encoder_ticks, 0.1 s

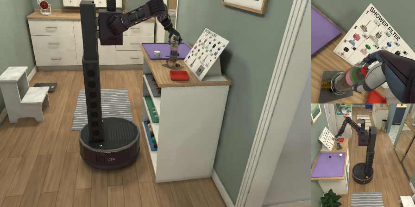R joints 125 37 -123 123 69 -67 97, 484 -101 1036, 0 0 -100, 99 -12 0, 53, tips 13 8 105, 20 73 106, 5 74 105, -8 33 53, -17 33 48. Torso joints 654. Base. Camera -31 -1793 1463, 20 86 -46, 98 -21 5
3471,2470,654,3447,2833,1281,3147,53,13,8,105,20,73,106,5,74,105,-8,33,53,-17,33,48,654,0,0,2048

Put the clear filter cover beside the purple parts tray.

3479,2471,659,3443,2846,1278,3138,37,13,17,104,20,67,106,5,67,104,-8,33,51,-17,33,47,655,0,0,2048
